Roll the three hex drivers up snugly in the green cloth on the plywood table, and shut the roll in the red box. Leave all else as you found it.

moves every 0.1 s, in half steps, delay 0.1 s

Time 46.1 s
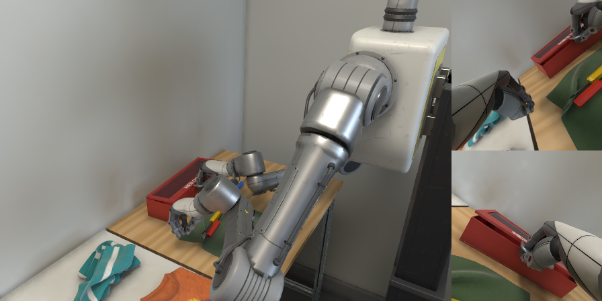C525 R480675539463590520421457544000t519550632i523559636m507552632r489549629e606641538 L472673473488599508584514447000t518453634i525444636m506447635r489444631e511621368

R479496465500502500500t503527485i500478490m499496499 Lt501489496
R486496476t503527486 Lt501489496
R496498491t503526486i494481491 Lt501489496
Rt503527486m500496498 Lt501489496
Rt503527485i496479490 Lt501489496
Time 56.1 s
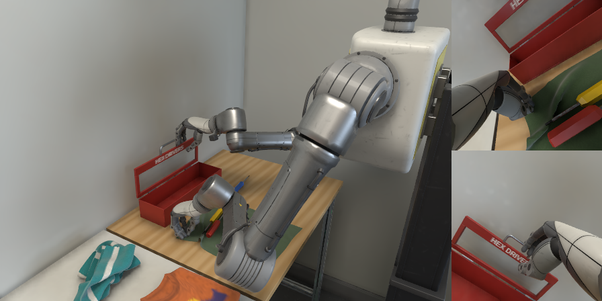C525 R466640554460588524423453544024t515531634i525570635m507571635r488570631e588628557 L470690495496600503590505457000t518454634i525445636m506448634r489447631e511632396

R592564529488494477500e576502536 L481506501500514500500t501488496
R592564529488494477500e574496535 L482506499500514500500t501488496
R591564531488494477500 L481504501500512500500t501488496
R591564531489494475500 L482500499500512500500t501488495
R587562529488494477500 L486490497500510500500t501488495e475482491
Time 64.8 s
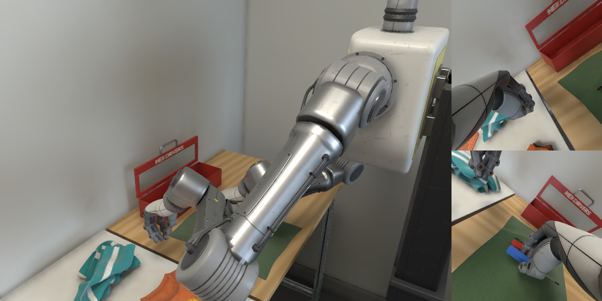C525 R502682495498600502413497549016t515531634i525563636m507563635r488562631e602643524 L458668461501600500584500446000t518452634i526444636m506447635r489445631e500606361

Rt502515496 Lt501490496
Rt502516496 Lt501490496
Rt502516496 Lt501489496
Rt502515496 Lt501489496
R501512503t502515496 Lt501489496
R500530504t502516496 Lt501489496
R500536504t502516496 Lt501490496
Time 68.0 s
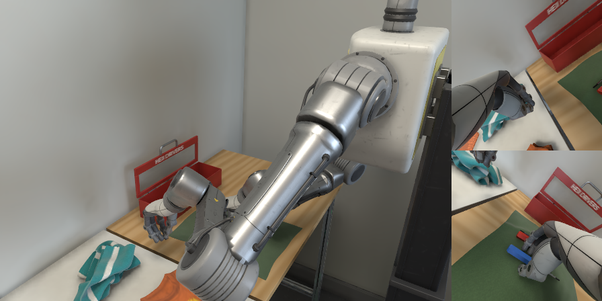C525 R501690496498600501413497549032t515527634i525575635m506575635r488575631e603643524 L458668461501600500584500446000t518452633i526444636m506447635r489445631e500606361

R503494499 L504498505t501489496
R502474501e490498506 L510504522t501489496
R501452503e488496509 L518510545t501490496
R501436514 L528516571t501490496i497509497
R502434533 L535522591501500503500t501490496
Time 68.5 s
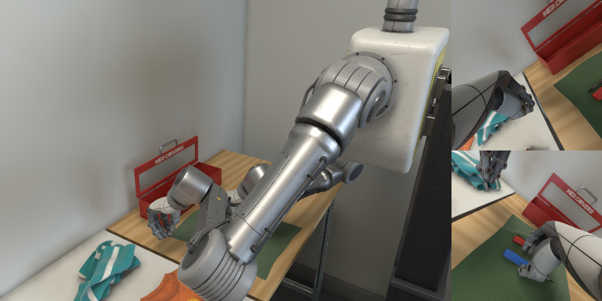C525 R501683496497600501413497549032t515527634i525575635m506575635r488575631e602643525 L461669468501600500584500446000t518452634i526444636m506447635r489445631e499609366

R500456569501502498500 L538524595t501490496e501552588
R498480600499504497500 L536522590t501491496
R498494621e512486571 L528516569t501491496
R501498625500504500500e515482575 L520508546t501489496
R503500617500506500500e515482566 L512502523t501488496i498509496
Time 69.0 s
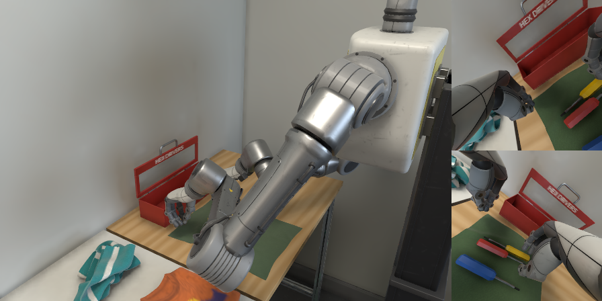C525 R500676521499600501414498551032t515527634i525575635m506575635r488575631e604641537 L469675490500600500584500446000t518453633i525444636m506447634r489444631e500622387

R503500605 Lt501488496
R501498579500502500500 Lt501489496
R501498551 Lt501490496
R502500524 Lt501490496
R502500508 Lt501490496
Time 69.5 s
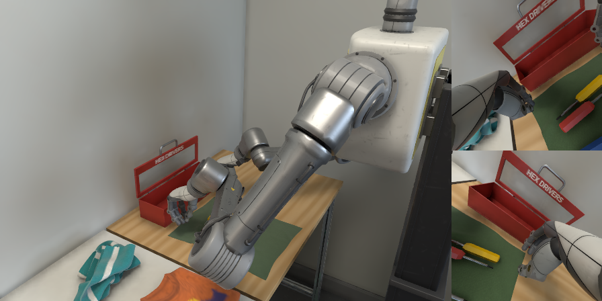C525 R500676542499600500415499553032t515527634i525575635m506575635r488575631e607637551 L470676492500600501584501446000t518452634i526444636m506447635r489444631e501623390

Lt501489496
Lt501489496
Lt501489496
R503498499 Lt501489496
Lt501490496
Lt501490496
Lt501490496
Lt501489496
Lt501489496
Lt501489496
Lt501489496
Lt501490496
Lt501490496
Lt501490496
Lt501489496
Lt501489496
Lt501489496
Lt501489496
Lt501490496
Lt501490496
Lt501490496
Lt501489496
Lt501489496
Lt501489496
Lt501490496
Lt501490496
Lt501490496
Lt500489496
Lt499496499i499500500m500503498r500501500
Lt496516504i499481504m499511483r500510491
Lt493536504i495459503m499513463r501519470
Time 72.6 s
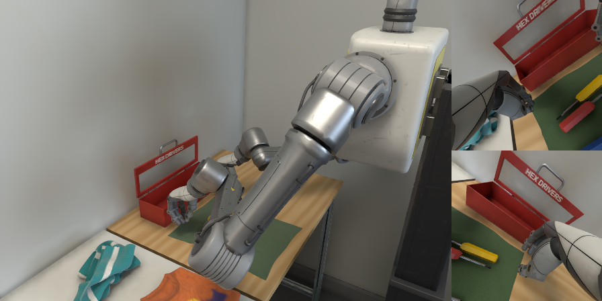C525 R500676543499600500415499553032t515527634i525575635m506575635r488575631e608637551 L470676492500600501584501446000t518453634i526442636m506448634r489446631e501623390

Lt492546501i492453498m500505454r501513451
Lt494536497i494472496m501497469r501501457
Lt497523495i495482495
Lt498513497m501498496
Lm501498497r500498496
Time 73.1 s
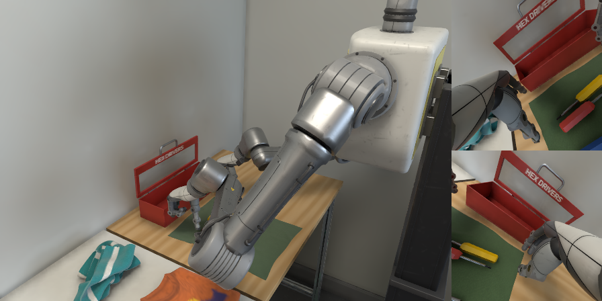C525 R500676543499600500415499553032t515527634i525575635m506575635r488575631e608637551 L470676492500600501584501446063t509505634i517395637m506455584r490459575e501623390

Lm500498497
Rt499496501i499506501m500496498r500499499
Rt497485503i497518503m499482485r500487492
Rt495473501i495528501m499475467r500472474
Rt496471498i493526498m500480457r501470453
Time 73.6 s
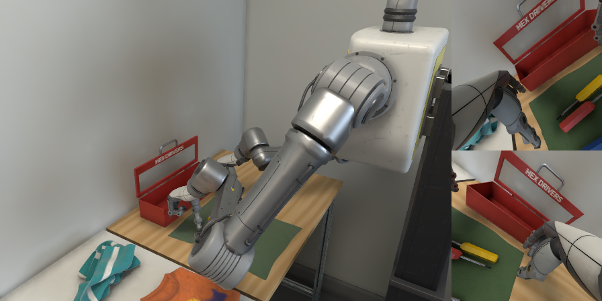C525 R500676543499600500415499553038t514521635i524583637m506567630r488571629e608637551 L470676492500600501584501446071t509510633i516393636m506453580r490457572e501623390

Rt497479496i494518496m501493467r501484456
Rm501500482r501497474
Ri499504499m501499491r500502488
Rr500501495
Rr500501497
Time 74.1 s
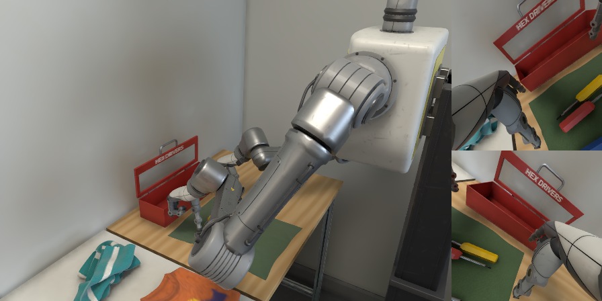C525 R500676543499600500415499553074t509490633i516613634m507548581r489543573e608637551 L470676492500600501584501446071t509510633i516393636m506453580r490457572e501623390

Rt500503501i500499500 Lt501497501i500497499
R500504500t501508501i500496501r500500499 L500504500t501493501i500501500
R499510502t502511501i500493501 L498510503t502491501i500504500
R496514502t502511501i500491501 L497514505t502490500i500506499
R495514504t502510500i500490500 L497516505t502490500i500503498
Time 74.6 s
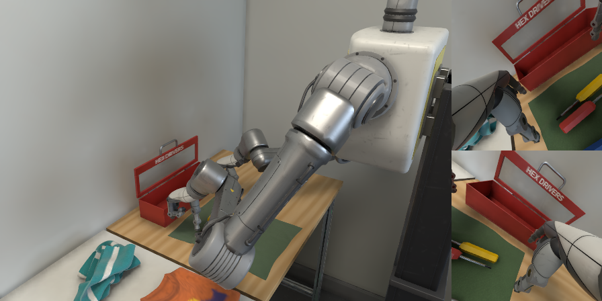C525 R499678543499600500415499553060t510500634i516606635m507547580r489544571e607637551 L469677493500600501584501446059t510502634i517399637m506453580r490457572e501624390

R495514504t502510500i500490500 L498516503t502490500i500503498
R496514502t502511500i500490500 L498516503t502490500i500504499
R496514502t502511500i500490500 L498514503t502490500i500507500
R495514504t502510500i500490500 L498514503t502490500i500509500
R495516504t500502500i499490500 L498514503t501492500i499510500
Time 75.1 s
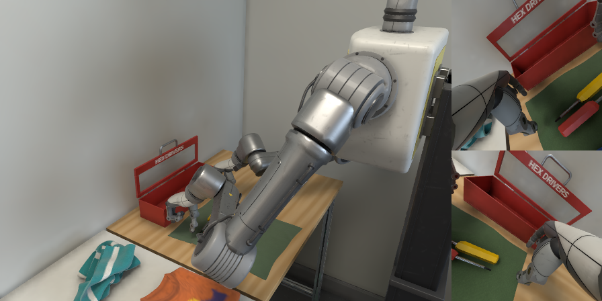C525 R498682544499600500415499553035t513516634i517589635m507547580r489543571e606637550 L468682494500600501584501446039t513486634i517408635m506453580r490457572e502625392

R496516502500502500500t500501500i500495500 L495514504t500499500i499510500
R496514502i500496500 L497514505t500499500i500505500
R495514504t500501500 L498514503i500504500
R495516504t500499500 L498516503
R499516502t500505499i500494499m500500499r500500499e494496503 L499516502i500503500
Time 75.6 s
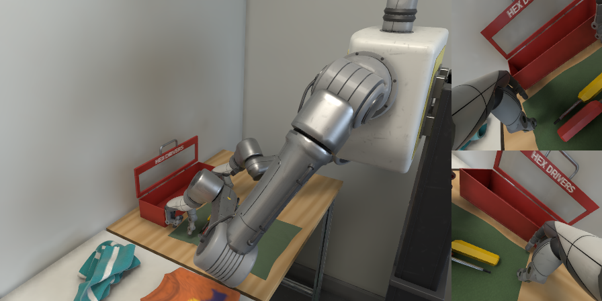C525 R496687545500600500416499554028t513519634i516581636m507547580r489543571e605637549 L466687495500600501584501446029t513481634i516418635m506453580r490457572e503626394

R500516500t500502500i500500499m500500501r501500500 L502518501t500495499i501508499m500500498r499499498
R500516500i500501500m500500501r500500501 L503518499t500499500i500501500m501500500r499500500
R503512499r500500501 L503512499i500498500m500500501
R503504499 Lr500500501
hold
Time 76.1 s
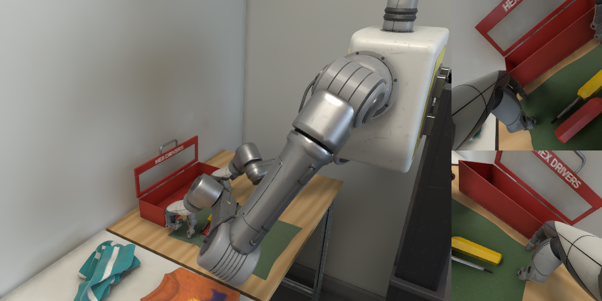C525 R495691545499600500416499554026t514521634i516580635m507547581r489543572e604637549 L466690495500600501584501446024t514478634i517422635m507453580r489457571e504627395

Li499498500
Lt500501500
Rt501504500i500496500 Lt501497500i500503500
R502504501 L502506501t501496500i500504500
R502506501t501505500i500495500 L502508501
R503508499i500495500 Li500504500
Rt501505500i500495500 Li500504500
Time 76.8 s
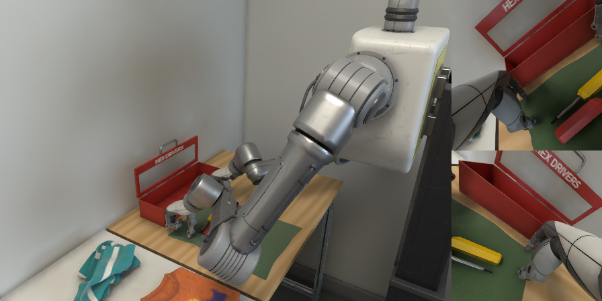C525 R495691545499600500416499554023t514522634i516577635m507547580r489544572e604637549 L466690495500600501584501446023t514478634i516422635m506453580r489457572e504627395

Ri500495500 L500510500t501496500i500504500
Rt501505500i500494500 Li500505500
Rt501506500i500494500 Lt501495500i500505500
Rt501506500i501493500 Li500505500
Rt501506500i501492500 Lt501495500i500506500
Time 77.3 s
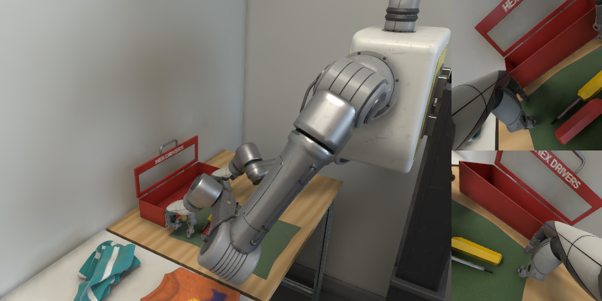C525 R495690545499600500416499554019t514525634i516573636m507547580r489544572e604637549 L466690496500600501584501446022t514477634i516425636m506453580r489457572e504627395

Rt501506500i501492500 Lt501494500i500507500
Rt501506500i501491499 Li501508499
Rt501505500i501489499 Lt501495500i501509499
R505510498t501505500i502489499 Lt501494500i501509499
Rt501506500i501490499 Li501505500
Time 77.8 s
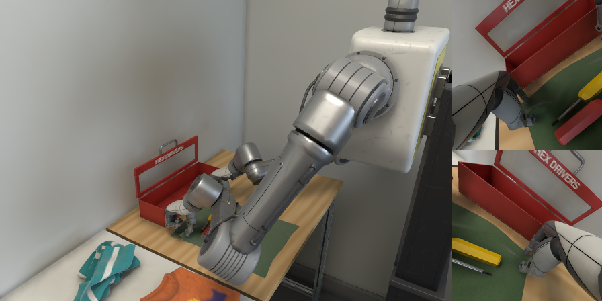C525 R495690545498600501416498554006t516533635i517565637m507547581r489544572e604637549 L466690496499600501584501446013t515473634i517432636m506453580r489457572e504627395

Rt501506500i502490498 Lt501495500i501505500
Rt501506500i501491498 Lt501494500i500505500
Rt501506500 Lt501493500i500505500
Rt500504499i500498500 Lt501492500i500505500
Rt502518494i503484494m500500498r500500498 Lt502491499i501506499
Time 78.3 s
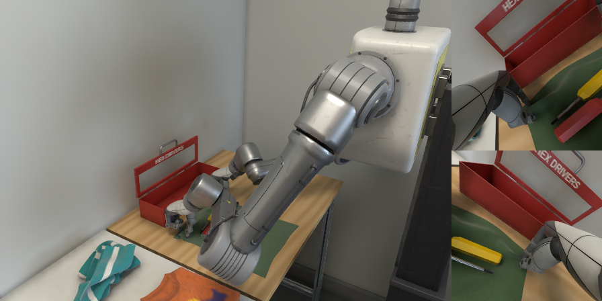C525 R496690545499600500416499554000t516539635i518555635m507547581r489544572e604637549 L466690496500600501584500446007t515470635i517441636m506453580r489457572e504627395

Rt504530487i506472486m500500496r500500497 Lt502489499i501506499
Rt505539481i506465479r500500497 Lt502489499i501505499
Rt505539481m500500497r500500497 Lt502488499
Rt505539481m500500497r500500497 Lt502487498
Rt505539481m500500497r500500497 Lt503486498
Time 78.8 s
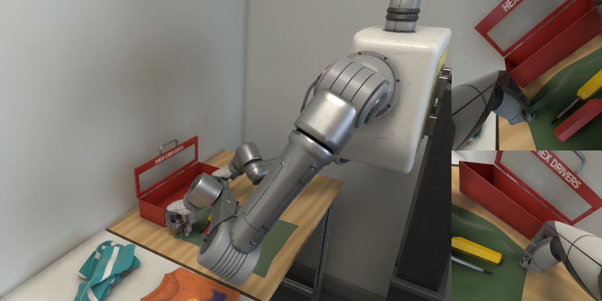C525 R496690545499600500416499554000t517539635i519553635m507547577r489544569e604637549 L466690496500600500584500446001t515468636i519448635m506453580r489457572e503627395

Rt505538481m500500497r500500497 Lt502489498i500501500
Rt505538481m500500497r500501497 Lt503476492i502514493m500500498r500500498
Rt505538481m500500497r500501497 Lt505463485i505527486m501500496r500500497
Rt505538481m500500497r500501497 Lt506457479i506533479r500500497
R503504499t505538481m500501497 L501508498t506458480m500500497r500500497e499500497
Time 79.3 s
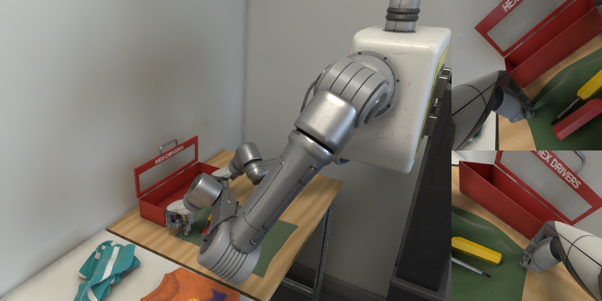C525 R496691545499600500416499554000t517540635i519553635m507547571r489544563e604637549 L466690496500600501584500446000t516463636i520449634m507453578r489456570e503627396

R505492498t505538482r500501498 L505494496t506457480m500500497r500500497
R509478496t505538482m500501498r500502499 L508480493t506457480m500500497r500500497
R514464492t505538482 L514466492t506457480m500500497r500499497
R520464489t505538481 L520466489t506457480m500500497r500499497
R520476489t505538482 L520474489t506457480m500500497r500499497
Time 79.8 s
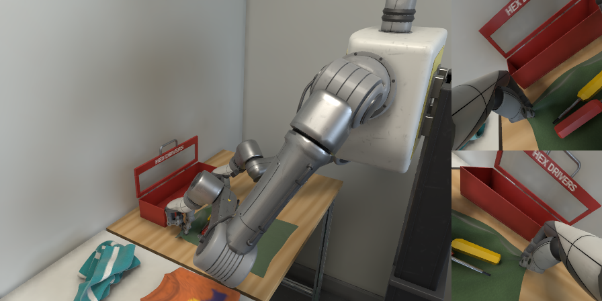C525 R496688545499600500416499554000t517540635i519553635m507548568r489546560e606637549 L467688495500600501584500446000t516463636i519450634m507453574r489456565e503626393

R514486492t505538482 L515486490t506457480m500500497r500499497
R506494497t505538482 L507494495t506457480m500499497
Rt505538482 Lt506457480r500499498
Rt505538482 Lt506457480i507532480m500499499r500499499
Rt505538482 Lt506457480m500499499
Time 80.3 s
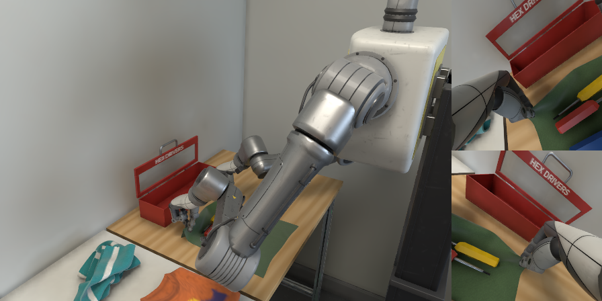C525 R500683543499600501416499554000t517540635i519553635m507548567r489547560e608638549 L470683493500600501584501446000t516463636i519450634m507452568r489454561e504626391

Rt505538482 Lt506457480
Rt505538482 Lt506457480
Rt505538482 Lt506457480
Rt505538482 Lt506457480
Rt505538482 Lt506457480
